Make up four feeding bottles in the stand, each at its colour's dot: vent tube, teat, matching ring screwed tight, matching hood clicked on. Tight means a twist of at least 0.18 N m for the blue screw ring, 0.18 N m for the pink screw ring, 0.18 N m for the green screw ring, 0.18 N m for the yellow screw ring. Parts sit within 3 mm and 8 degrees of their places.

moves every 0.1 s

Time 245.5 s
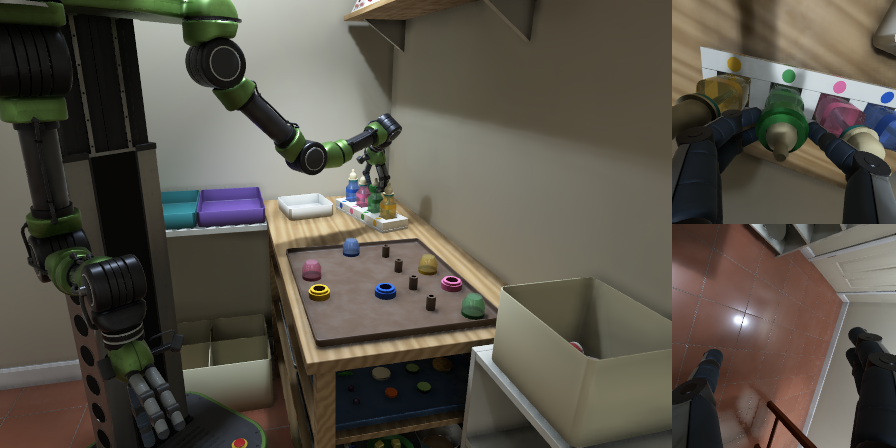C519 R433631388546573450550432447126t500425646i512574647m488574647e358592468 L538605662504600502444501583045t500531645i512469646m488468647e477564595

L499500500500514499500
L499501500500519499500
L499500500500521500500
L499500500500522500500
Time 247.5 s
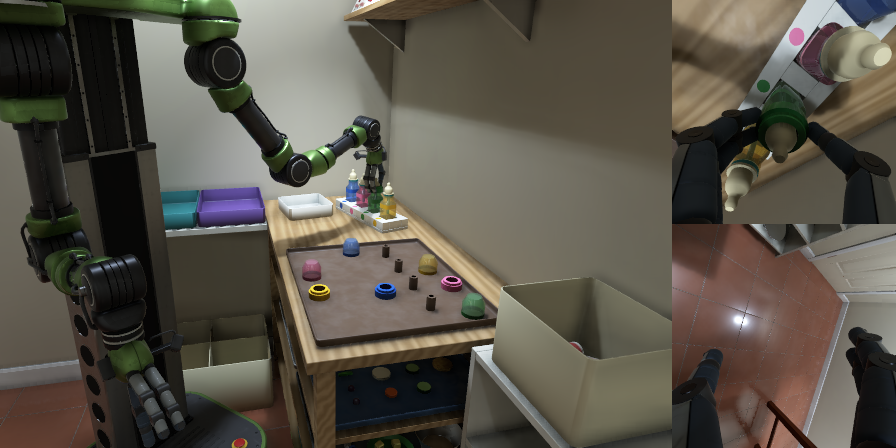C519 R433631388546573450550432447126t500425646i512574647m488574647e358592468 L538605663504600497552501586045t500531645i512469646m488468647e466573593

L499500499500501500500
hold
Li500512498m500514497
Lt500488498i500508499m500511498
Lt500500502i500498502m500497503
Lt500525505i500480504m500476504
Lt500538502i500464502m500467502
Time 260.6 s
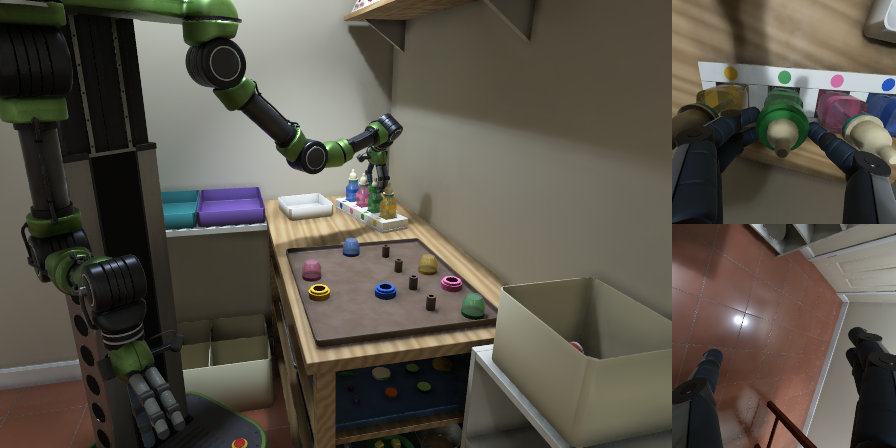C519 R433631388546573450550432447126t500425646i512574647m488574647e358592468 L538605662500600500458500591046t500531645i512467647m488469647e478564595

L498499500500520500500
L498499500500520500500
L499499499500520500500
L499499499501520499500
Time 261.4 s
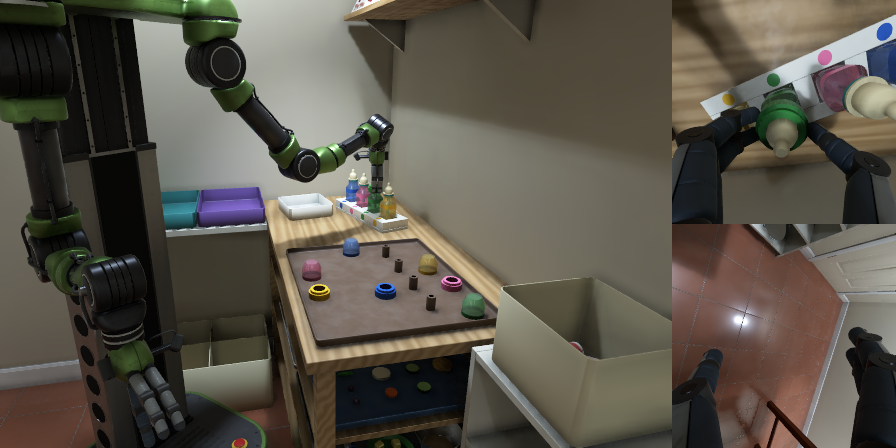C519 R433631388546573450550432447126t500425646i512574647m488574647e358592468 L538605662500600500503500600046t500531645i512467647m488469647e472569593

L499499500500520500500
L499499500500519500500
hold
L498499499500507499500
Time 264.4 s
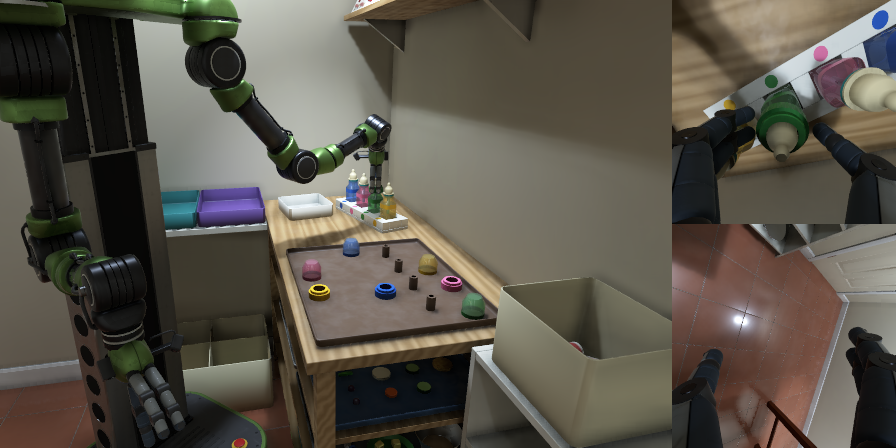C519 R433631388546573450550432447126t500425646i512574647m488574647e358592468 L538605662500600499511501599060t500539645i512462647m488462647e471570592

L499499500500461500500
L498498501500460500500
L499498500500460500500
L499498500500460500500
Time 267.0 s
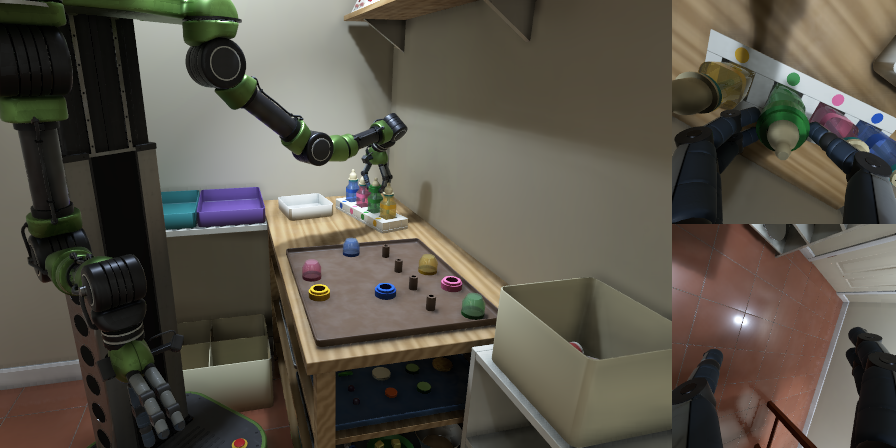C519 R433631388546573450550432447126t500425646i512574647m488574647e358592468 L538605662500600500427500569047t500532645i512468646m488468646e482558598

Lm500507499
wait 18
L498499500500503500500
L498499500500514500500
L498499499500526500500
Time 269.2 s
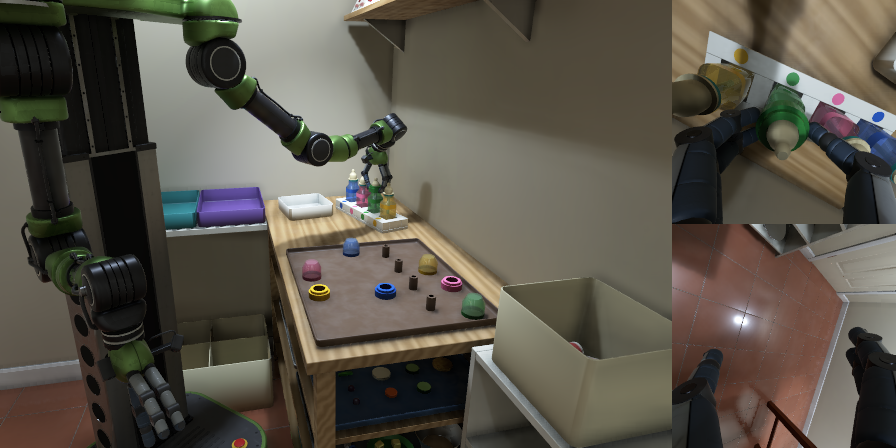C519 R433631388546573450550432447126t500425646i512574647m488574647e358592468 L538605662500600499431501572046t500532645i512468646m488469646e482559598

L499499499500535500500
L498499499500539500500
L498498500501540500500
L498498500501540499500
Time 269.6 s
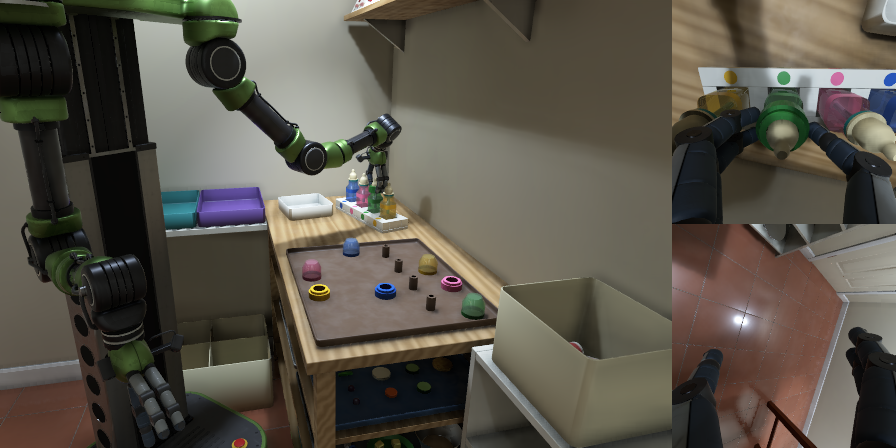C519 R433631388546573450550432447126t500425646i512574647m488574647e358592468 L538605662500600499466501594046t500532645i512468646m488469646e477565595

L498499500501540499500
L498499500500540499500
L498499500500537500500
L498498500500526500500
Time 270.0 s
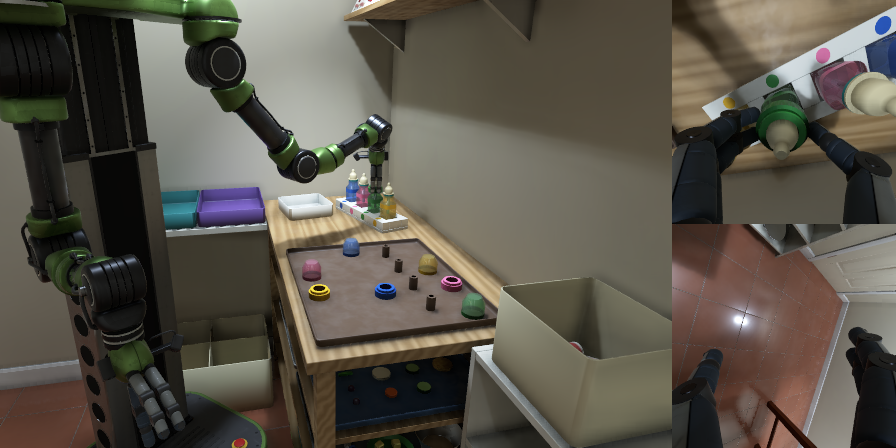C519 R433631388546573450550432447126t500425646i512574647m488574647e358592468 L538605662500600499511501599046t500532645i512468646m488469646e471570592

hold
hold
hold
hold
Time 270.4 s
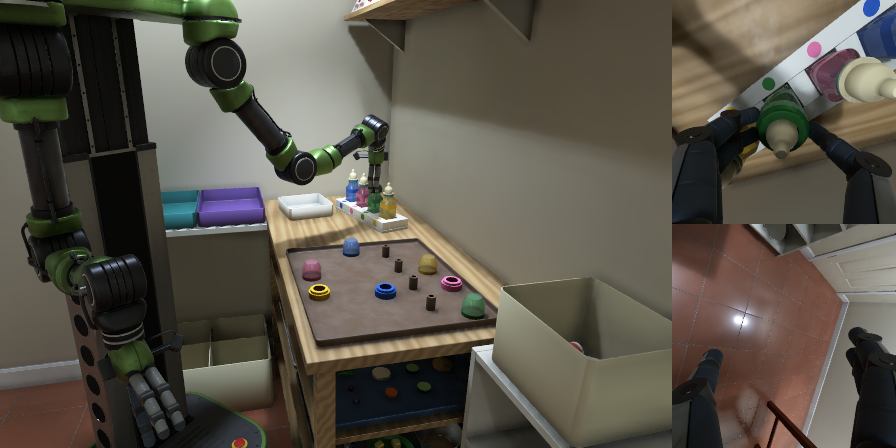C519 R433631388546573450550432447126t500425646i512574647m488574647e358592468 L538605662500600499523501597047t500532645i512467647m488468646e470571592

Lm500506499
Lt500496500i500503500m500503500
Lt500501500i500499500m500499500
Lt500502500i500498500m500498500
Lt500503500i500497500m500497500
Lt500504500i500496500m500496500
Lt500505500i500496500m500495500
hold
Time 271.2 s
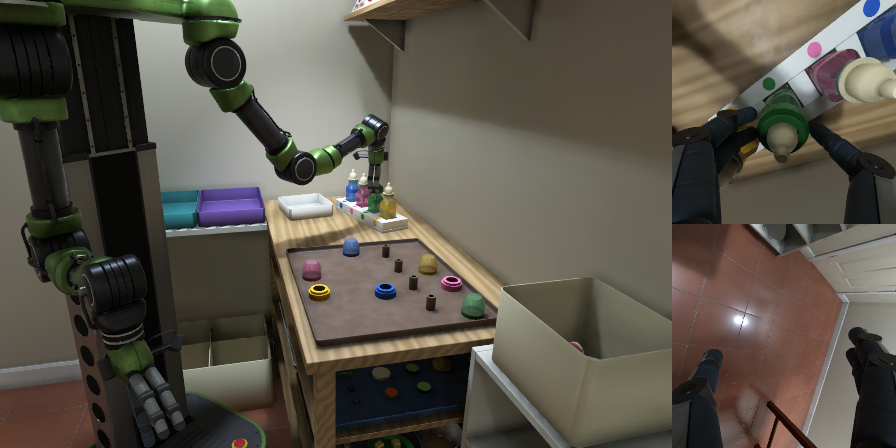C519 R433631388546573450550432447126t500425646i512574647m488574647e358592468 L538605662500600499523501597055t500537645i512464647m488464646e470571592

hold
hold
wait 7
L499499500500497500500
L499499500500486500500
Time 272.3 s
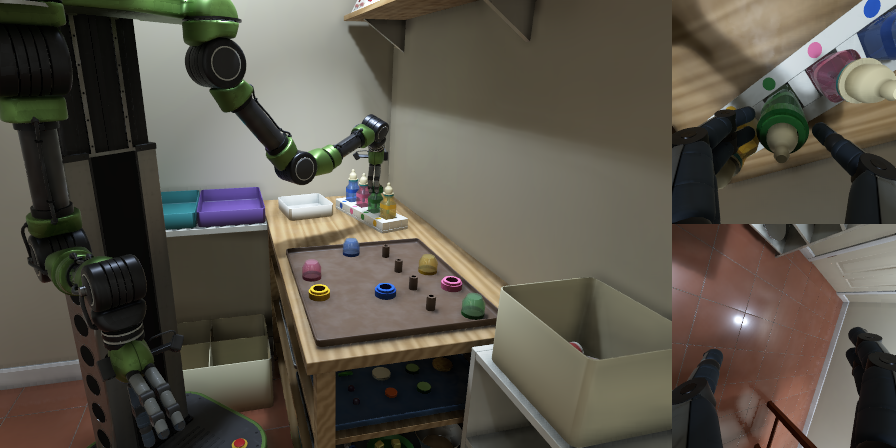C519 R433631388546573450550432447126t500425646i512574647m488574647e358592468 L538605662500600499521501598059t500539645i512462647m488462646e470571592

L499499500500474500500
L499499500500465500500
L499499500500461500500
L499498501500460500500
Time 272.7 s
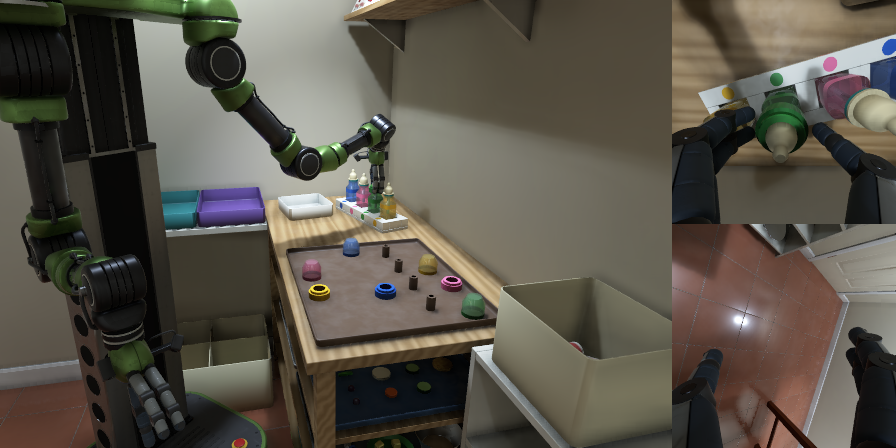C519 R433631388546573450550432447126t500425646i512574647m488574647e358592468 L538605662500600499482501598059t500539645i512462647m488462646e474568593

L499498501500460500500
L499498500500460501500
L498499500500460501500
L498498500501463501500
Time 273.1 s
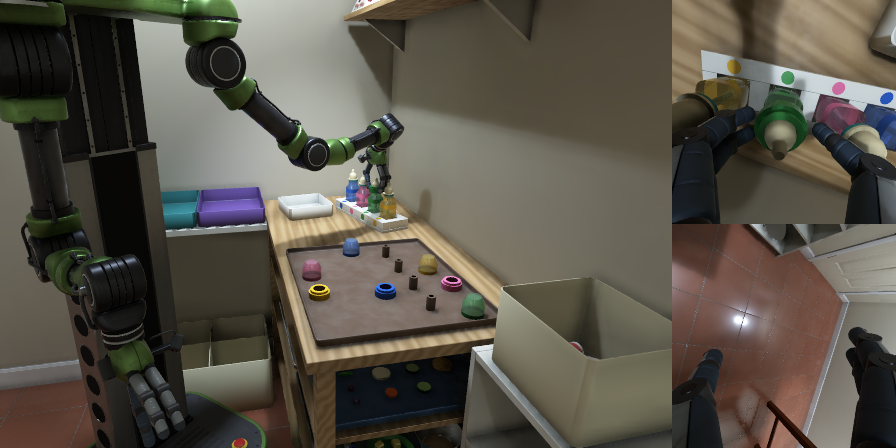C519 R433631388546573450550432447126t500425646i512574647m488574647e358592468 L538605663500600499440501580059t500539645i512462647m488462646e479562597

L498498500501474500500
L499498500
L499499500500495500500
hold
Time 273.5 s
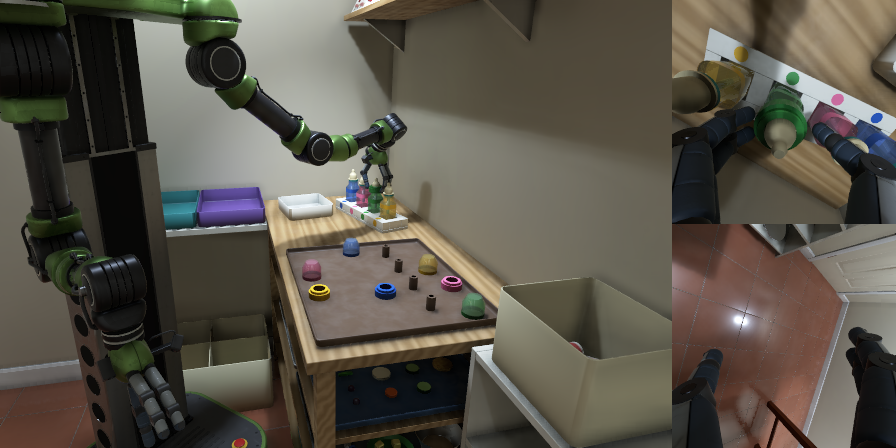C519 R433631388546573450550432447126t500425646i512574647m488574647e358592468 L538605663500600500427500568059t500539645i512462647m488462646e482558599

hold
L498499499
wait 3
Lt500495500i500505500m500505500
hold
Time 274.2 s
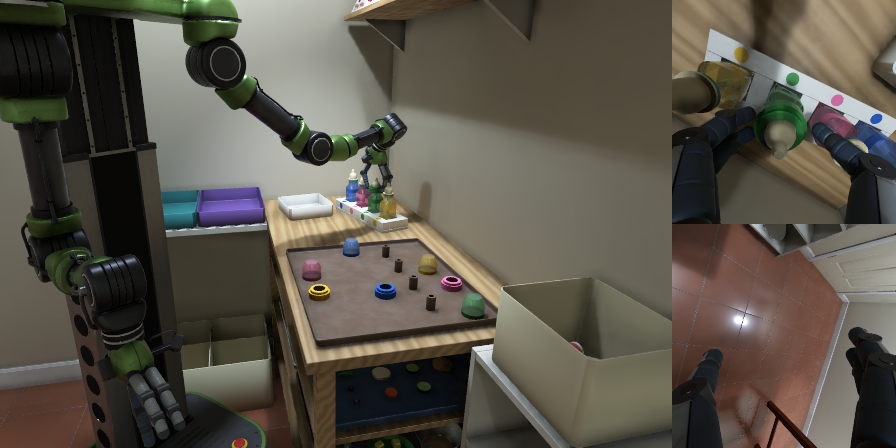C519 R433631388546573450550432447126t500425646i512574647m488574647e358592468 L538605663500600500427500568056t500537645i512464647m488464646e482558599

Li500505500m500505500
Lt500495500i500505500m500505500
Lt500496500i500505500m500505500
Lt500496500i500501500m500505500
Lt500498500i500502500m500502500
Lt500495499i500505499m500504499
L499499500t500491498i500507498m500506498
hold
Lt500491498i500508499m500507499
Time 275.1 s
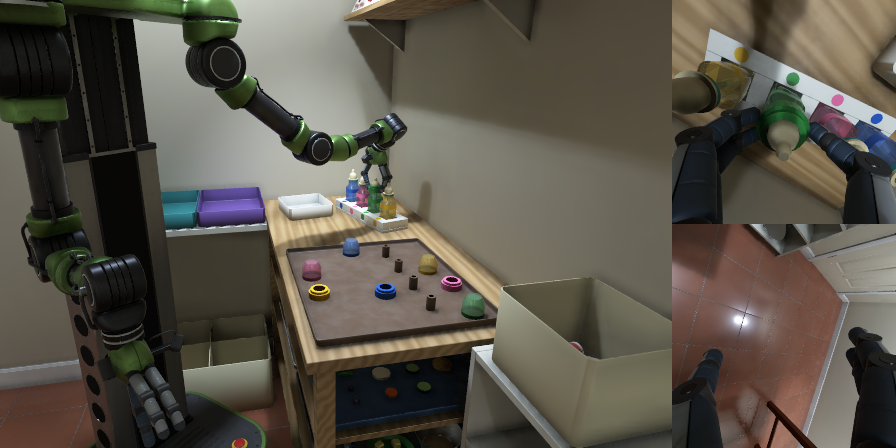C519 R433631388546573450550432447126t500425646i512574647m488574647e358592468 L538605663500600500427501568046t500532645i512468646m488469646e482558599

hold
hold
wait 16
L498499499500503500500
L499499499500514500500
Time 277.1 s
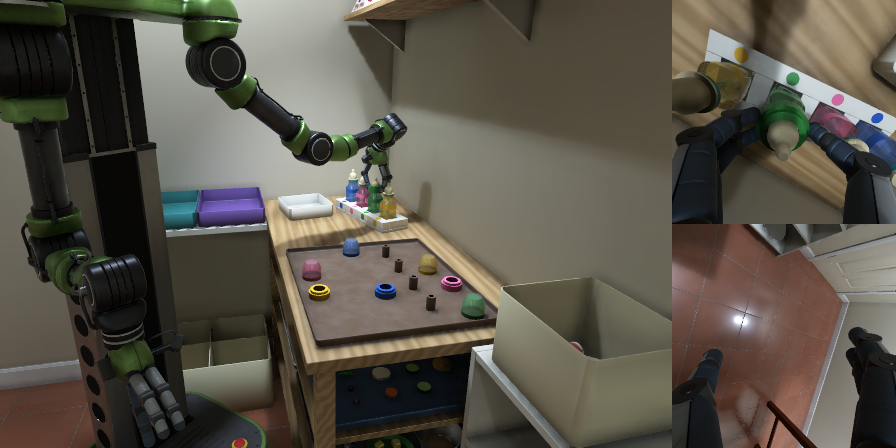C519 R433631388546573450550432447126t500425646i512574647m488574647e358592468 L538605663500600499428501570046t500532645i512468647m488469647e482558599

L499499499500526500500
L499499500500535500500
L498499500500539500500
L498498500500540500500
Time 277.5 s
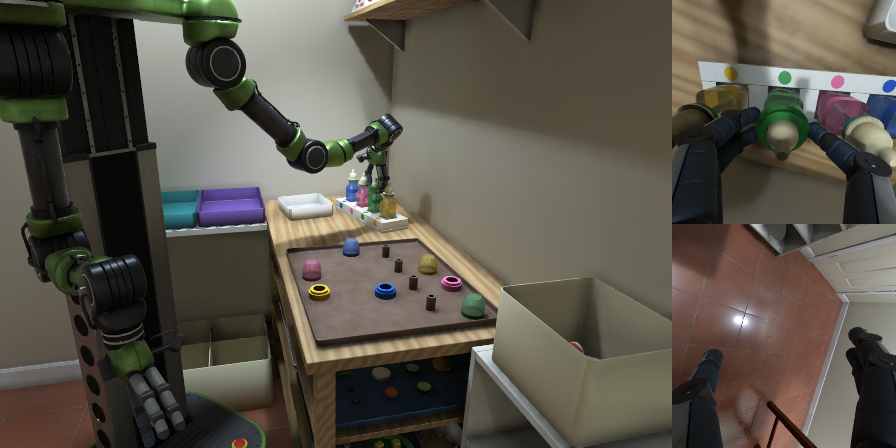C519 R433631388546573450550432447126t500425646i512574647m488574647e358592468 L538605662500600499460501592046t500532645i512468647m488469647e478563596

L498499500500540499500
L498499500501540499500
L498499500501540499500
L498499500501537499500
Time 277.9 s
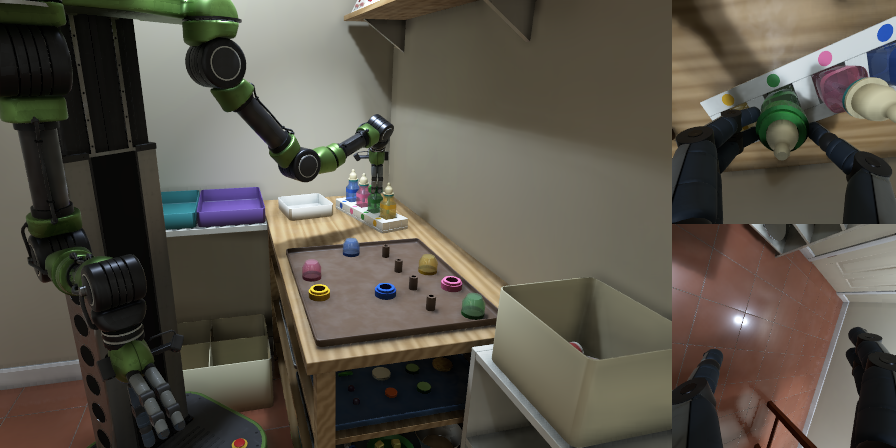C519 R433631388546573450550432447126t500425646i512574647m488574647e358592468 L538605663499600499500501600046t500532645i512468647m488469647e472569593

L498498500500526500500
L498499500500514500500
hold
hold
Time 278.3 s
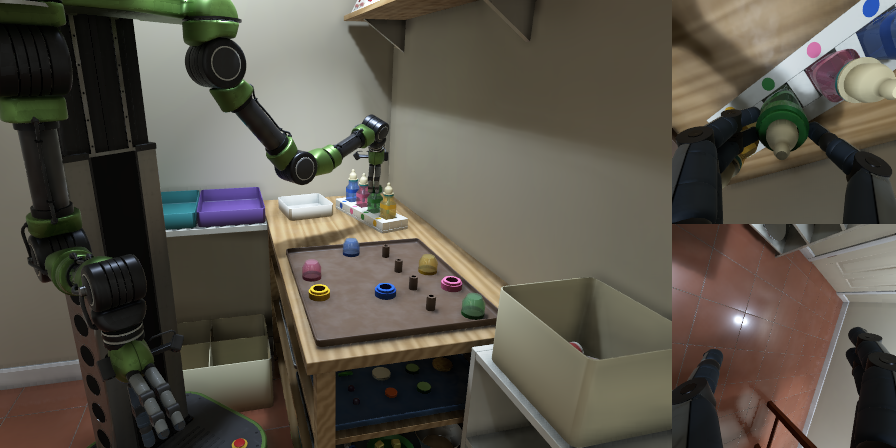C519 R433631388546573450550432447126t500425646i512574647m488574647e358592468 L538605663499600500523501597046t500532645i512468647m488469647e470571592

hold
Lt500492499
Lt500496499i500504499m500503499
Lt500501500i500499500m500499500
Lt500502500i500498500m500498500
Lt500503500i500497500m500497500
Lt500504500i500496500m500496500
Lt500505500i500496500m500495500
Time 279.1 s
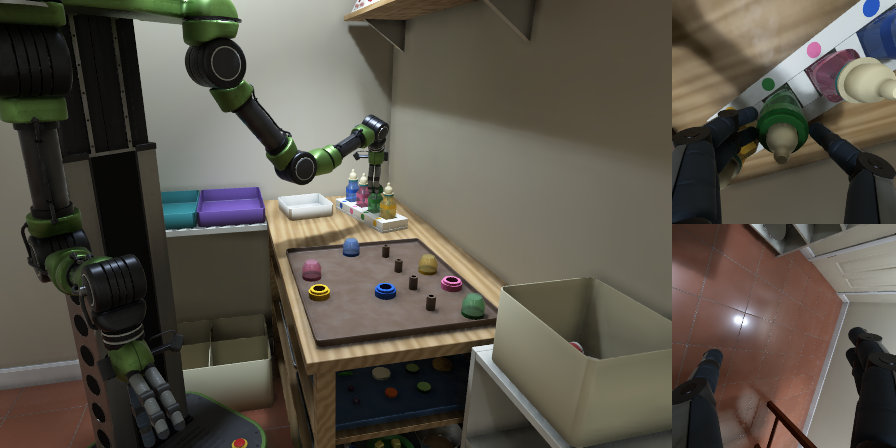C519 R433631388546573450550432447126t500425646i512574647m488574647e358592468 L538605663499600499523501597054t500536645i512464647m488465646e470571592

hold
hold
hold
Lt500501501
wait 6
L499499500500497500500
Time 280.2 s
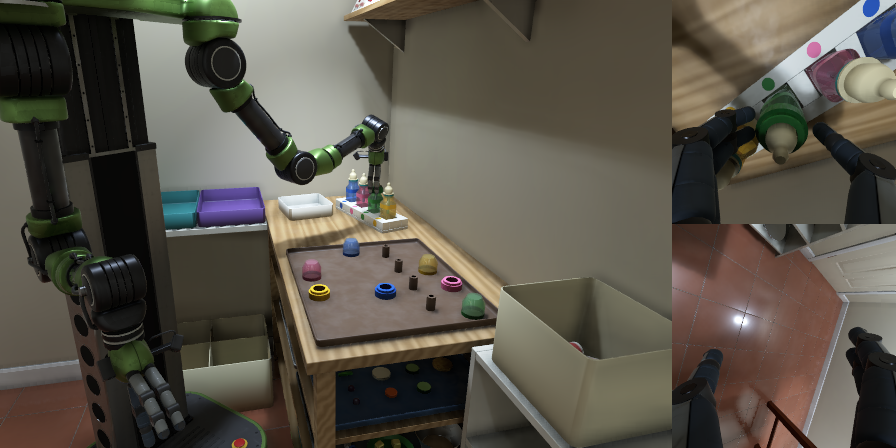C519 R433631388546573450550432447126t500425646i512574647m488574647e358592468 L538605663499600499523501597060t500539646i512462647m488462646e470571592

L499499500500486500500
L499499500500474500500
L499498500500465500500
L499499500500461500500
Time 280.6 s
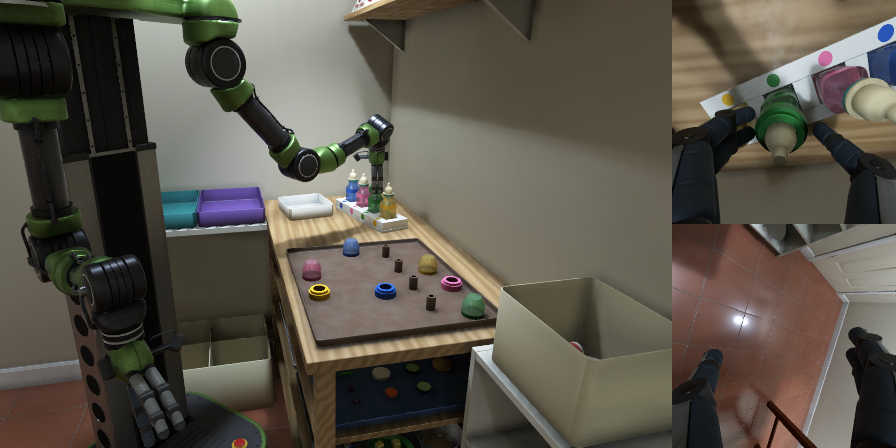C519 R433631388546573450550432447126t500425646i512574647m488574647e358592468 L538605663500600499494501600060t500539646i512462647m488462646e472569593

L499498500500460500500
L498499500500460500500
L498498500500460501500
L498498500500460501500
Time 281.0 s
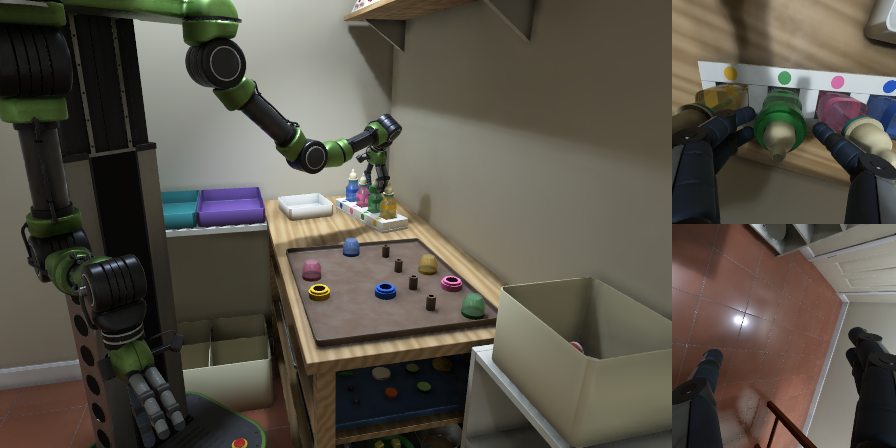C519 R433631388546573450550432447126t500425646i512574647m488574647e358592468 L538605663500600499450501586060t500539646i512462647m488462646e478563596

L499498500500463501500
L499498500501474500500
hold
L498499500500495500500
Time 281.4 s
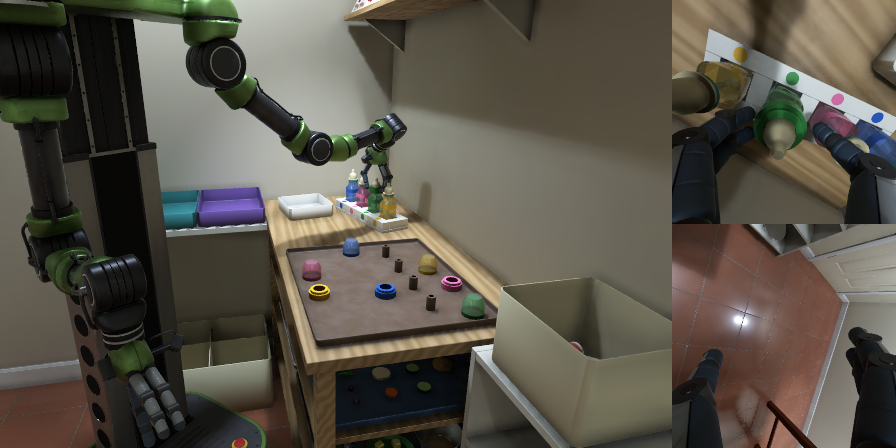C519 R433631388546573450550432447126t500425646i512574647m488574647e358592468 L538605663500600500427501569060t500539646i512462647m488462646e482558599

L498499500
hold
hold
hold
Lt500495500i500505500m500505500
